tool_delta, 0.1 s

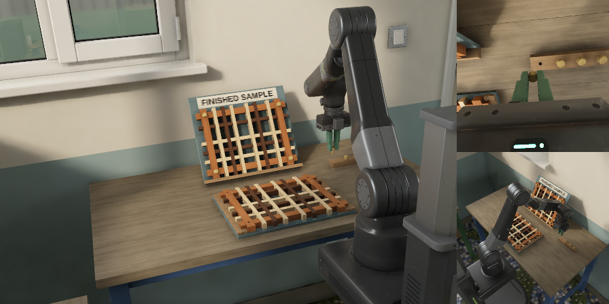R 334 602 1534, 1 100 0, 96 -1 29, 13. Base. Camera 1481, -2 36 93, 100 6 0

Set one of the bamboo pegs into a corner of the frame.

R489453488500500500487 B500500500
